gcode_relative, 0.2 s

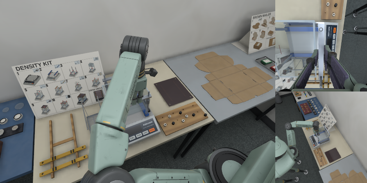R 620 21 1056, 0 0 -100, -97 26 0, 14. Base. Camera 325 251 1542, 50 -41 -76, -62 -79 1

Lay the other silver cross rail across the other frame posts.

G91 G1 X-0.1 Y0.0 Z1.4 A0.0 B0.0 C0.0 S0.4
